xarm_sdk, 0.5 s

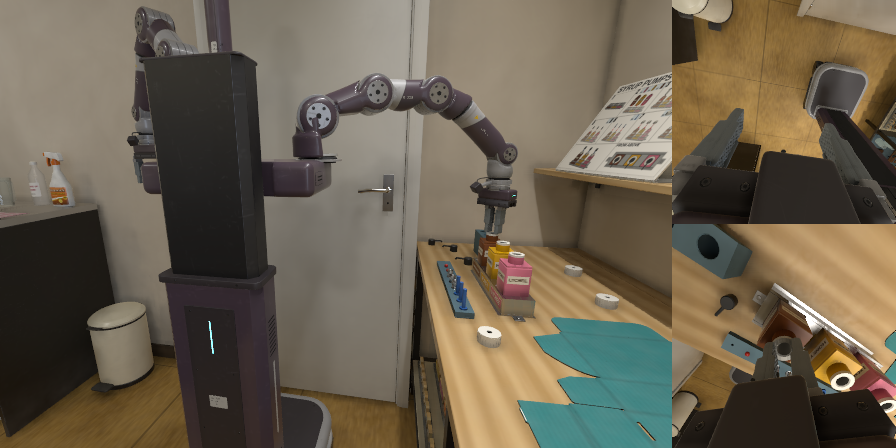R 235 -695 157, 0 0 -100, -71 -71 0, 20. L 198 442 299, 0 0 -100, 0 -100 0, 94. Base. Camera -763 -400 394, 95 19 -23, 19 -98 -1
right.set_servo_cartesian([235.5, -695.2, 156.9, -179.9, 0.1, -45.1])
right.set_gripper_position(177)
left.set_servo_cartesian([198.1, 441.9, 299.4, -179.9, 0.1, 0.0])
left.set_gripper_position(850)
base.move(0.0, 0.0, 0.0)

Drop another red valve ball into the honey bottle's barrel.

right.set_servo_cartesian([242.2, -638.2, 157.1, -179.9, 0.0, -45.1])
right.set_gripper_position(213)
left.set_servo_cartesian([198.0, 442.2, 299.3, -179.9, 0.1, 0.0])
base.move(0.0, 0.1, 0.0)
